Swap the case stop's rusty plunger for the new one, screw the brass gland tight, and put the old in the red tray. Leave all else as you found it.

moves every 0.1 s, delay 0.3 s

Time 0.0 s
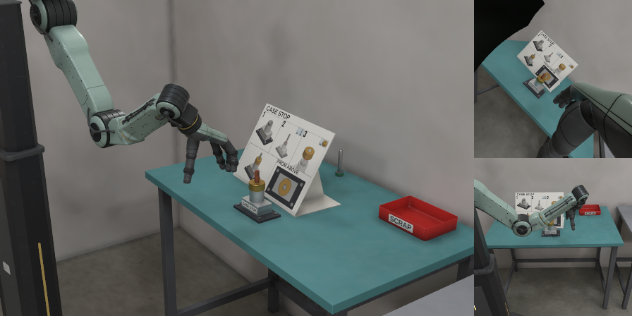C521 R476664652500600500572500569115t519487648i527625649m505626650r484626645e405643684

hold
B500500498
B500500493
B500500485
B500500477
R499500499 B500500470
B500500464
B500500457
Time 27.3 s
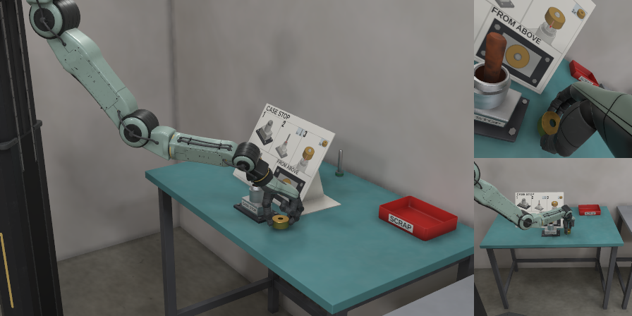C521 R532722692499600500595501530045t520522649i531587650m508586650r487552567e423648701

R500501501t502520496i498490498m500490497
Rt501509499i499496499m500496499
Rt500499500i500501500m500501500
hold
Ri500501500m500501500
R499500500t500500499i500501500m500501500
Rt500499500i500502500m500502500
Rt500496500i500506500m500506500r500499502
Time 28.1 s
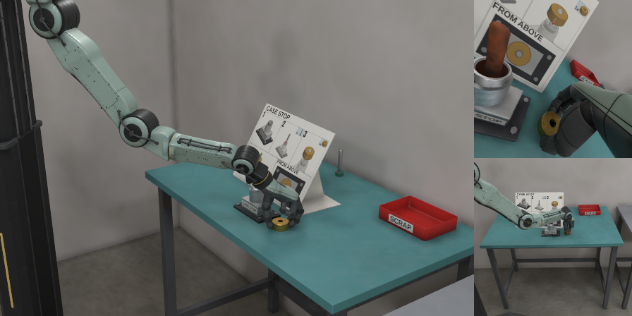C521 R532723692500600500595500530049t519520649i531588650m508588650r487552567e424648701

R500500500t500497500m500507499r500499506
Rt500499500i500503500m500504499r500499506
Rt500502500m500500499r500499507
R500493500i500499500r500499506
R500485500m500499500r500498505
R500475500500501499500r500499503
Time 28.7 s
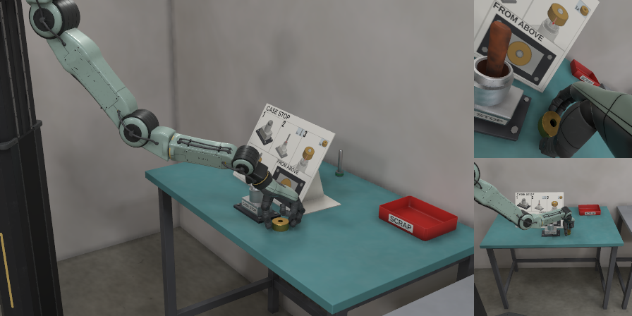C521 R531724692500600500595501530058t519517648i531594650m508594650r487550571e423648701

R500467500501503497500
R499459500501504496500
R498455501501505495500
R496453504501505494500
R494454508501505494500
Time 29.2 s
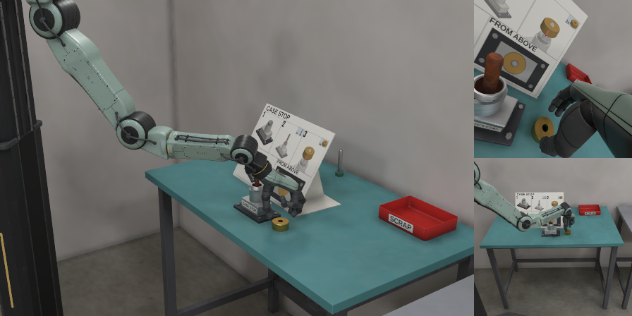C521 R532713692502600500596498528056t519519649i531593650m508594650r487548579e420650702

R490457516501506495500
R485462523501506495500
R480470531501505494500
R477479536502505494500
R476489538502505494500
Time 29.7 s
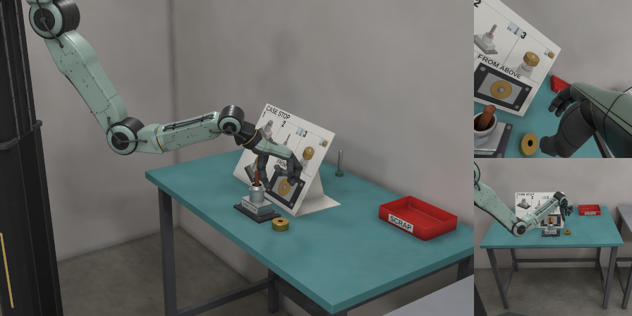C521 R530690695513599501597487519056t519519649i531593650m508594650r487548579e412656705

R476496537501505495500
R481505530501504496500
R487513521501503496500
R492518512501503497500
R496518505501502498500
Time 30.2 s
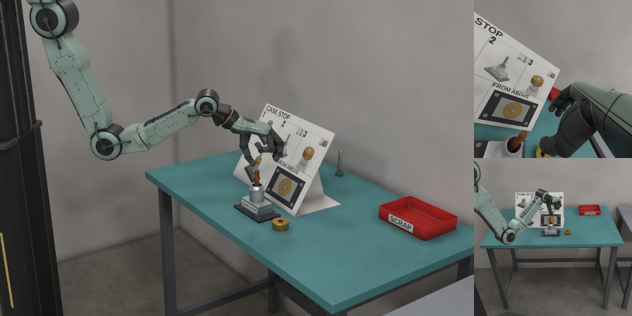C521 R517677715525597501596475507056t519519649i531593650m508594650r487548579e395664714

R499511502
hold
R500501500
hold
Rt500501500i500498500m500499500
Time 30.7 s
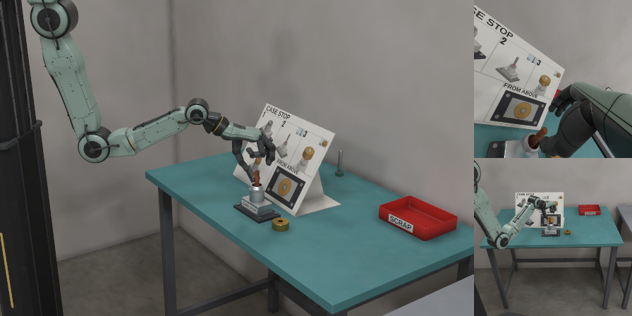C521 R513685721530595501595470503056t519519649i531593650m508593650r487548579e386666717

R500505500t500504500i500495500m500496500
R500512500t500505500i500494500m500495500
R500518500i500494500m500495500
R500520500t500504500i500494500m500496500
R500517500t500504500i500494500m500496500
R500512500t500504500i500494500m500496500
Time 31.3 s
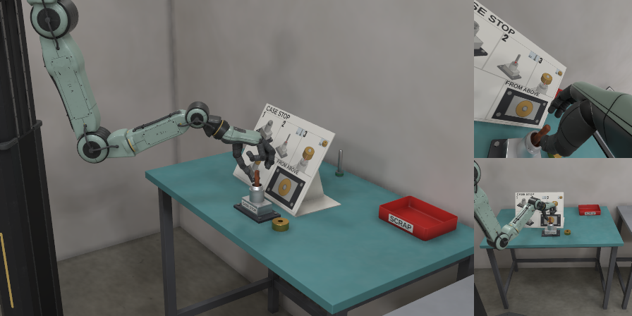C521 R514688721530595501595470503047t520523649i531588650m508589650r487548579e385667717

R499507500t500504500i500494500m500496500
Rt500504500i500494500m500496500
Rt500504500i500494500m500496500
Rt500504500i500494500m500496500
Rt500504500i500494500m500496500
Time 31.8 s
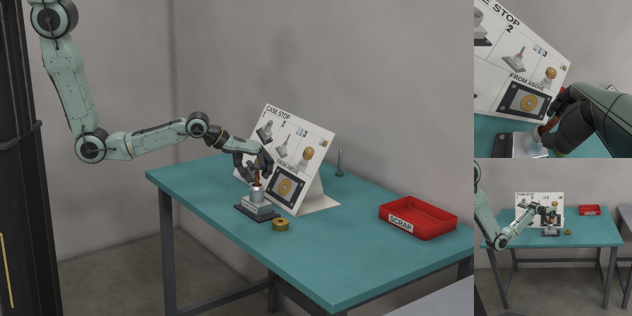C521 R513695721530595501595470503034t520528649i531579650m508583649r487548579e383667717

Rt500505500i500494500m500496500
Rt500505500i500494499m500496500
Rt500505500i500494499m500496500
Rt499505500i500494500m500496500
Rt499505500i500499500m500496500
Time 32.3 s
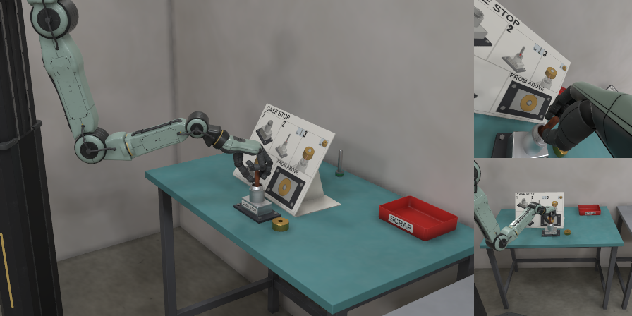C521 R513695721530595501595470503020t520534649i531569650m508577650r487548579e383667717

Rt499500500i499501500m500495500
Rm500495500
Rt501498500m500495500
Rt501508498i500496499m500500499
Rt501515497i499493498m500499499r500500497
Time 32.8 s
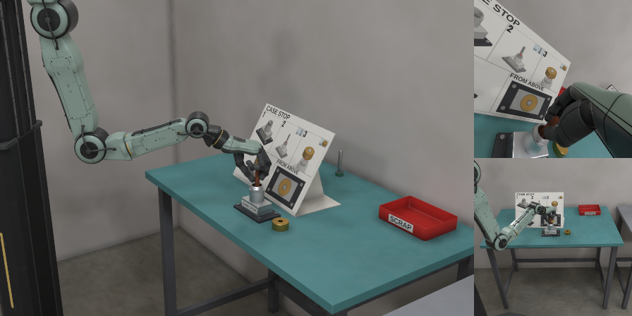C521 R513695721530595501595470503011t519538649i531566650m508570650r487548579e383667717

Rt501519495i498491497m499497498r500500496
Rt501514496i498493497m499495498
Rt501509497i499494498m500496498r500500497
Rr500500497
Rm500496498r500500497
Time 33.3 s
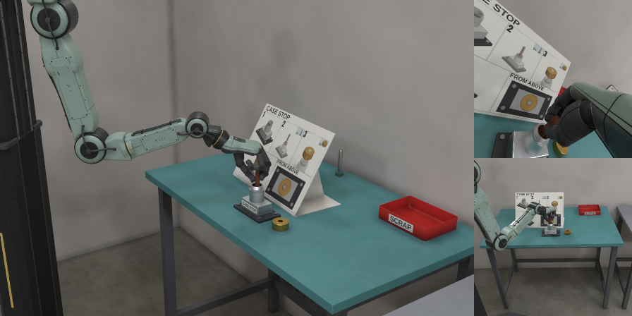C521 R513696721530595501595470503007t519542648i531565650m508570650r487549576e383667717

Rt502510497r500501497
Rr500501497
R500496500t502511497r500501497
R500488500i498494498r500501497
R501477500t502512497i498493498m500495498
R500465500t502513496i498492497m500494497r500501498
R502459500t502515496m500493497r500501499
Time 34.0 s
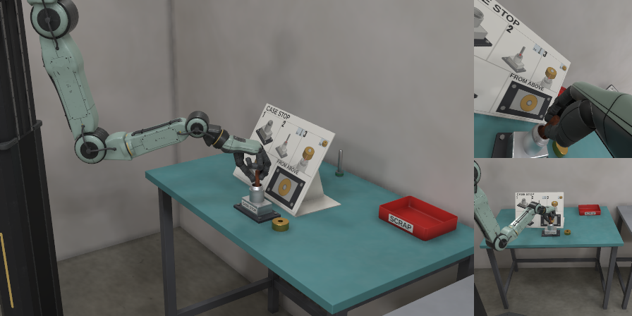C521 R513695721530595501595470503007t519542648i531565650m508569650r487550570e383667717

R506459498499501500500
R514465495500502501500
R525477492500502502500
R535489489
R543497486500501501500
